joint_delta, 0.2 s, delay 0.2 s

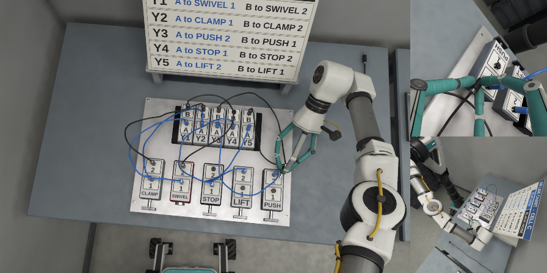R joints 68 32 -95 29 -70 111 78, 477 -285 54, -69 28 -67, 2 93 38, 10, tips 0 -12 198, 9 5 198, -9 7 198. Torso joints 444. Base. Camera 310 -67 1083, 24 1 -97, 2 -100 -1

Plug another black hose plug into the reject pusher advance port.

R506511503522500502514490t500509497i488493496m511493496 B500500500
